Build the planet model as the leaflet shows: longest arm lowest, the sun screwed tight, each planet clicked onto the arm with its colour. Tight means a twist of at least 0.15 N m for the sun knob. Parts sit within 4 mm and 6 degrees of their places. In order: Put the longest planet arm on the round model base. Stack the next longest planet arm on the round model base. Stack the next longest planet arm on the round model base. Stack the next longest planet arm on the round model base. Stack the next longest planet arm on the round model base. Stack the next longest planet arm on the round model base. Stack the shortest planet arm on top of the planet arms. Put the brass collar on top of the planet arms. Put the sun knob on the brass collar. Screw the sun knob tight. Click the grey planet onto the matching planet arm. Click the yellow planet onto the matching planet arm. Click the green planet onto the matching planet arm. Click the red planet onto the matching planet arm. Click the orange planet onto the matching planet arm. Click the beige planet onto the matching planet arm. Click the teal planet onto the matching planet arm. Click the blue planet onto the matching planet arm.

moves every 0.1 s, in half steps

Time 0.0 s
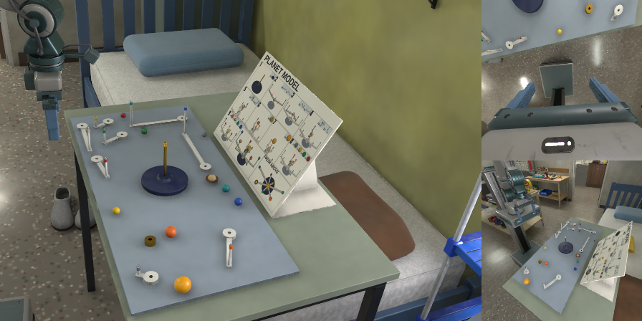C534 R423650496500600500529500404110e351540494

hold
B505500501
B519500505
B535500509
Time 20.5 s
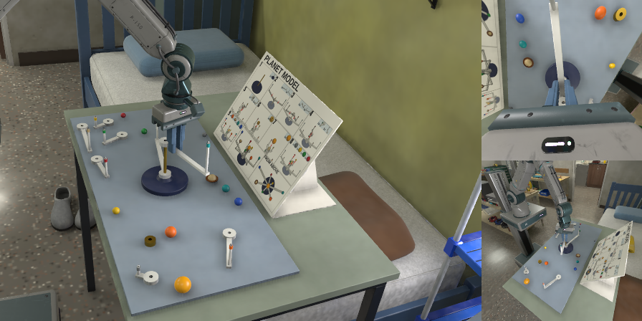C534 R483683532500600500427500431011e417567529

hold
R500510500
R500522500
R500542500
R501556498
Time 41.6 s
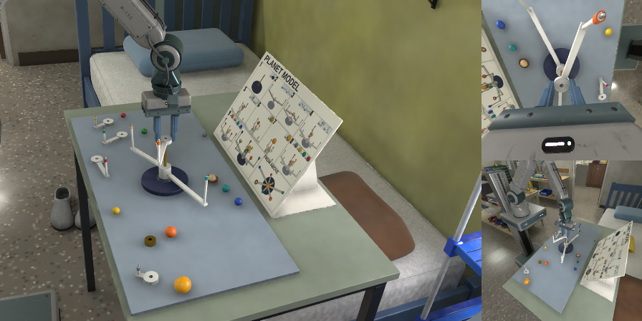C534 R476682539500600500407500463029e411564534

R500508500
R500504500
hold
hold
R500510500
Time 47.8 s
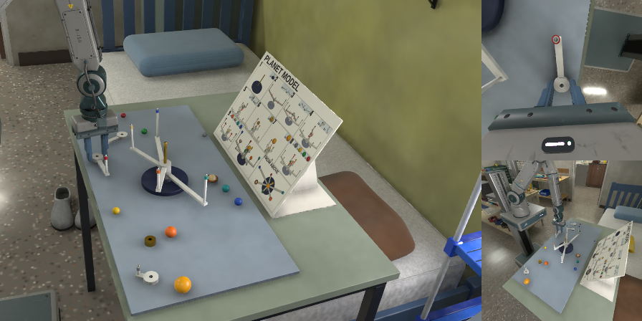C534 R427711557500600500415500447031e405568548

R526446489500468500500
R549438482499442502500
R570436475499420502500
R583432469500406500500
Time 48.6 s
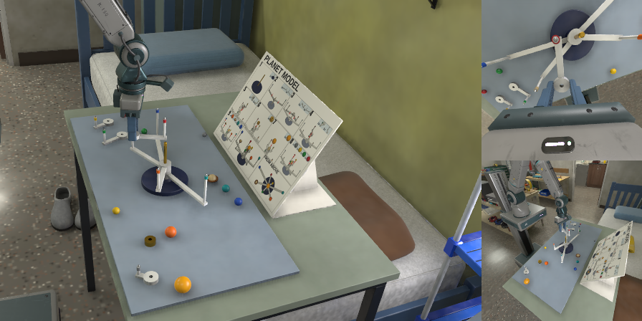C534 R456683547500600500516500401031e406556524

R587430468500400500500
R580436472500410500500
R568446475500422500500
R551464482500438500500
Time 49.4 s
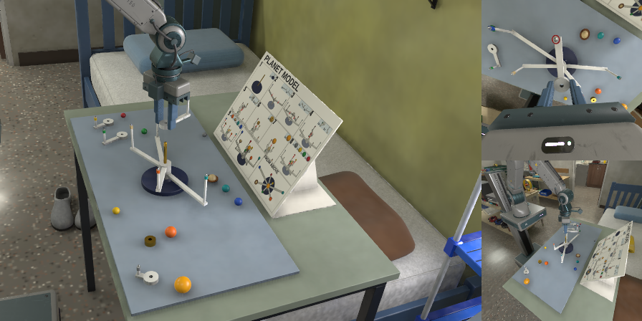C534 R476671539500600500580500440031e412558510

R499508502
R500502500
hold
hold
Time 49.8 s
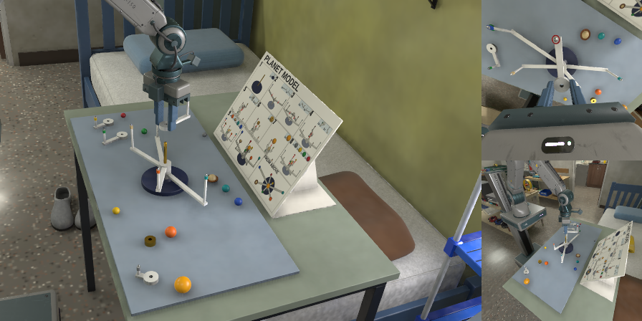C534 R476671539500600500581500441031e413558511

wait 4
R500510500
R500522500500498500500
R500536500
R500544500
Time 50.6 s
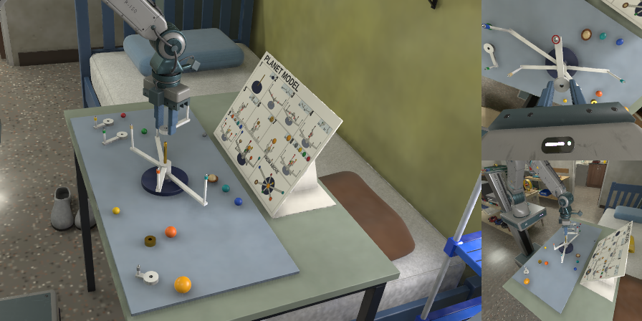C534 R476675539500600500581500442031e415560511

R500542500
R500530500
R500518500
R500512500
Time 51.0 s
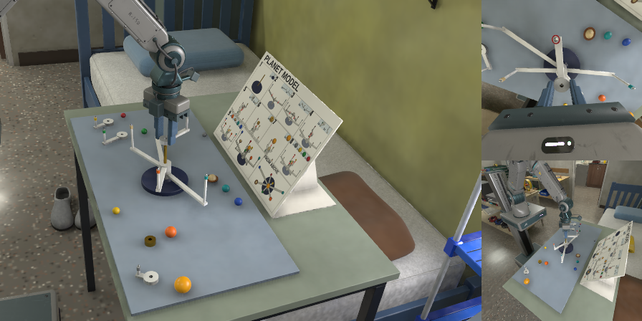C534 R476682539500600500581500442031e418563512

hold
hold
hold
R500510500
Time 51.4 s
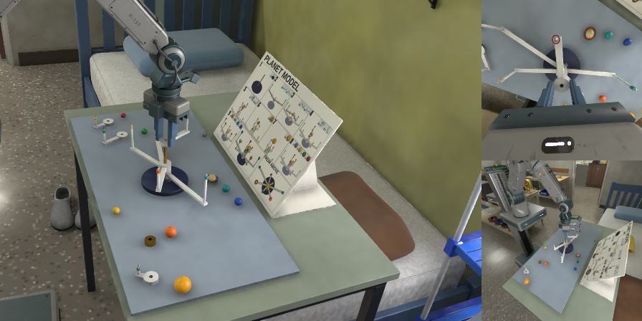C534 R476683539500600500581500442031e418563512

R500522500
R500540500
R500552500
R500556500
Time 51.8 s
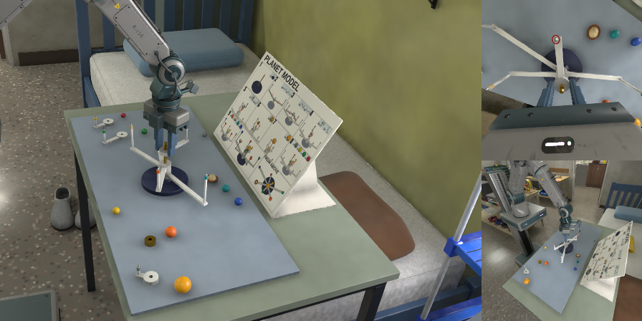C534 R476691539500600500581500442031e422567513

R500548500
R500534500
R500520500
R500510500
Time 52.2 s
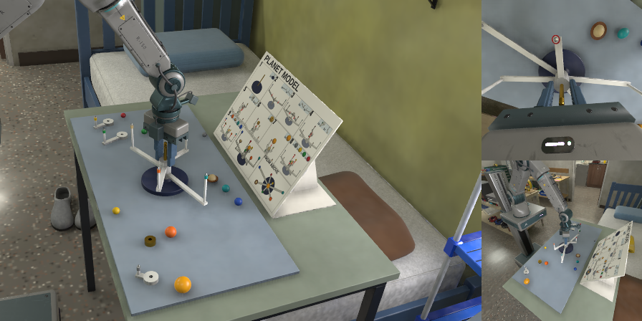C534 R476698539500600500581500442031e426571515

hold
hold
R500500500500500500515
R500500500500500500511
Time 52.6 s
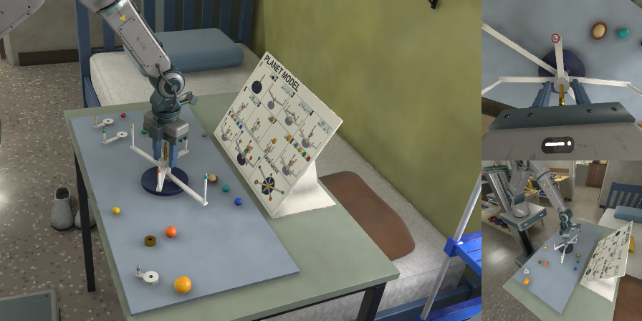C534 R476698539500600500581500442046e426571515

hold
hold
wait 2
R500488500
R500474500
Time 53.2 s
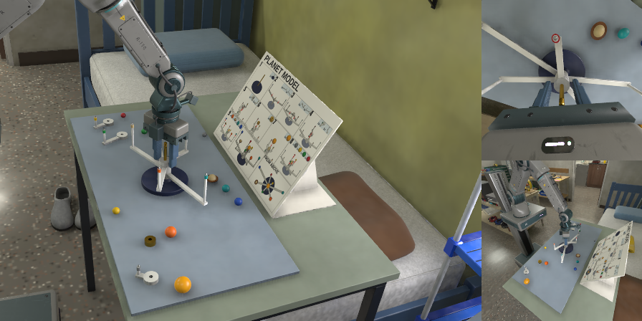C534 R476697539500600500581500442042e425571515

R500448500
R498430501
R493414508
R486414519500500500508
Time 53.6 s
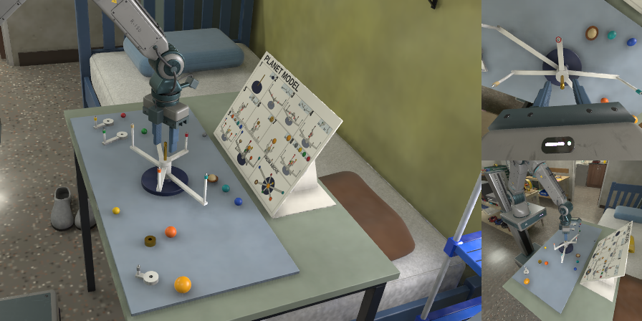C534 R475684540500600500581500442042e419564513

R474432536500502500500
R461462553500504500500
R447500572500504500500
R436530585499504502500
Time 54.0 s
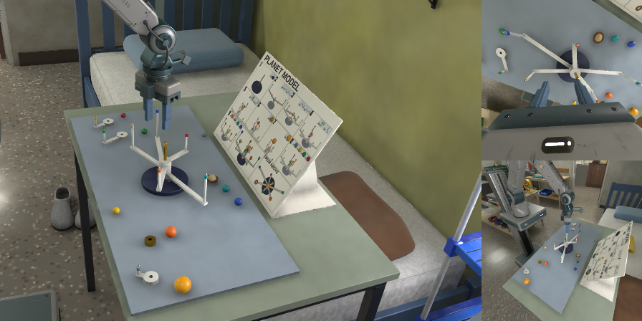C534 R468675550501600500580500440050e411558517

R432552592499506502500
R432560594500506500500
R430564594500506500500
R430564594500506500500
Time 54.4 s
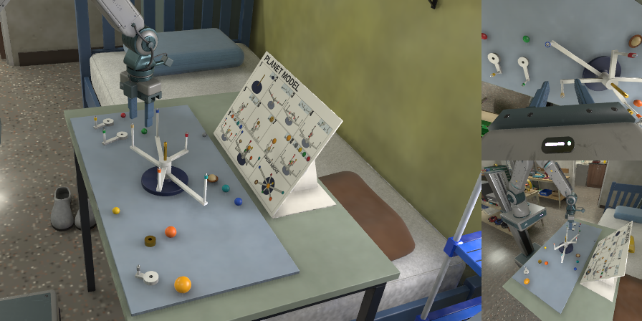C534 R454687569500600500578500437050e411562530

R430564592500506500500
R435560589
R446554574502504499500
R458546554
